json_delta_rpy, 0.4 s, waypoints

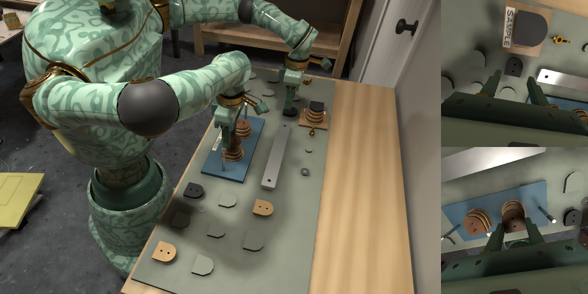R 434 -48 86, 0 0 -100, -1 -100 0, 44. L 561 196 68, 0 0 -100, -1 -100 0, 55. Base. Camera 613 -673 686, -22 68 -70, 95 31 0

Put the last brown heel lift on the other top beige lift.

{"right": {"position": {"x": 0.3, "y": -0.3, "z": -9.6}, "grip": 0.31}, "left": {"position": {"x": -0.1, "y": -0.2, "z": 0.2}}, "base": {"forward": 0.0, "left": 0.1, "turn_left": 0.0}}
